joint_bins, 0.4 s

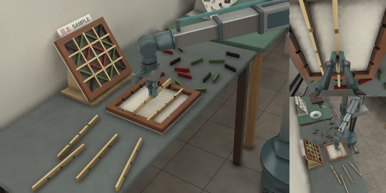R joints 42 85 139 157 -2 -87 -42, 594 -509 57, -5 0 -100, -1 -100 0, 7. Torso joints 646. Camera 1592 309 910, -63 -54 -56, -61 79 -9

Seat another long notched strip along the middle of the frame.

127 127 128 128 127 128 125 0 128
